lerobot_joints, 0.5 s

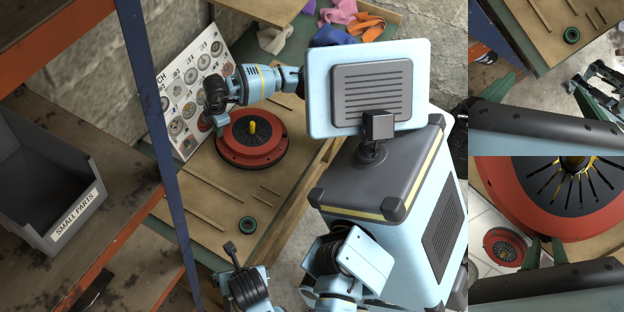R joints 132 0 -94 48 -81 92 -13, 638 -12 71, 0 0 -100, -87 49 0, 21. L joints 150 115 -79 138 119 -93 -15, 289 398 154, 33 -35 -88, -72 -70 0, 110. Torso joints 301. Base. Camera 89 724 1237, 31 -48 -82, -84 -55 0
{"right_j1.pos": 132.3, "right_j2.pos": -0.3, "right_j3.pos": -94.4, "right_j4.pos": 47.8, "right_j5.pos": -80.9, "right_j6.pos": 92.4, "right_j7.pos": -12.6, "right_grip.pos": 19, "left_j1.pos": 149.6, "left_j2.pos": 114.7, "left_j3.pos": -78.8, "left_j4.pos": 138.1, "left_j5.pos": 118.9, "left_j6.pos": -93.3, "left_j7.pos": -15.4, "left_grip.pos": 100, "t1.pos": 300.7, "forward.pos": 0.0, "left.pos": 0.0, "turn_left.pos": 0.0}

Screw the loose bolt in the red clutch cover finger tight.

{"right_j1.pos": 132.4, "right_j2.pos": -0.4, "right_j3.pos": -94.5, "right_j4.pos": 47.7, "right_j5.pos": -80.9, "right_j6.pos": 92.3, "right_j7.pos": -11.3, "right_grip.pos": 0, "left_j1.pos": 149.6, "left_j2.pos": 114.7, "left_j3.pos": -78.8, "left_j4.pos": 138.1, "left_j5.pos": 118.9, "left_j6.pos": -93.3, "left_j7.pos": -15.4, "left_grip.pos": 100, "t1.pos": 300.7, "forward.pos": 0.0, "left.pos": 0.1, "turn_left.pos": 0.0}
